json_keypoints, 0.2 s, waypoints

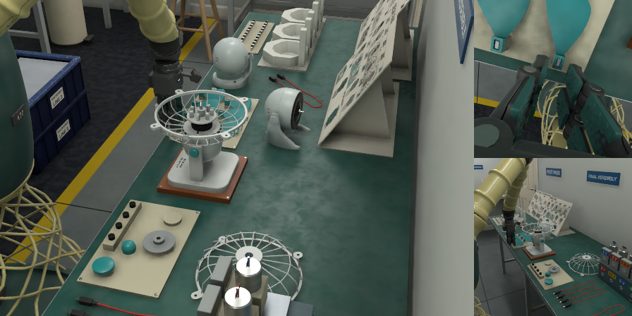R 479 254 40, 0 0 -100, -12 -99 0, 22. Base. Camera 858 -1042 844, -13 81 -57, 99 15 -1
{"arm": {"points": [480.0, 253.9, 160.0, 482.0, 274.5, 39.9, 477.0, 232.6, 40.1]}, "base": [0.0, 0.0, 0.000]}

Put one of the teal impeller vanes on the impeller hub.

{"arm": {"points": [479.8, 254.1, 156.5, 481.9, 274.7, 36.5, 476.9, 232.7, 36.6]}}
